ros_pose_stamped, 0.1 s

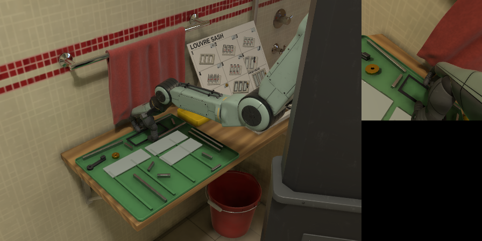R 403 544 16, 0 0 -100, 60 80 0, 32, tips 21 21 132, 22 90 132, 8 53 85, -13 48 76. Base. Camera -695 205 832, 82 15 -55, 18 -98 0
pose: {position: {x: 0.4032, y: 0.5444, z: 0.0156}, orientation: {x: 0.317, y: 0.948, z: -0.002, w: 0.002}}
gripper: {position: 0.0315}
thumb: {thumb_x: 0.0213, thumb_y: 0.0208, thumb_z: 0.1317}
index: {index_x: 0.0215, index_y: 0.0903, index_z: 0.1319}
middle: {middle_x: 0.0078, middle_y: 0.0526, middle_z: 0.0845}
ring: {ring_x: -0.0134, ring_y: 0.0484, ring_z: 0.0755}
base: {forward: 0.0000, left: 0.0000, turn_left: 0.000}

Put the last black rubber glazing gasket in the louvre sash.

pose: {position: {x: 0.4031, y: 0.5443, z: 0.0180}, orientation: {x: 0.317, y: 0.948, z: -0.002, w: 0.002}}
gripper: {position: 0.0165}
thumb: {thumb_x: 0.0214, thumb_y: 0.0249, thumb_z: 0.1311}
index: {index_x: 0.0218, index_y: 0.0860, index_z: 0.1307}
middle: {middle_x: 0.0078, middle_y: 0.0525, middle_z: 0.0817}
ring: {ring_x: -0.0134, ring_y: 0.0484, ring_z: 0.0733}
